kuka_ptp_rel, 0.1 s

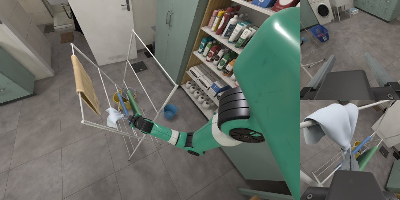R joints 18 -4 99 -22 -48 4, 383 -391 995, 60 -48 -64, -35 -88 33, 2. L joints 0 12 95 0 -49 0, 535 200 1084, 84 0 -54, 0 -100 0, 80. Torso joints 554. Base. Head -86 56. Camera 205 -70 1699, 4 -55 -83, -100 -7 0

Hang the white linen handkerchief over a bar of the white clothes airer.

R: GRIP(0.7)
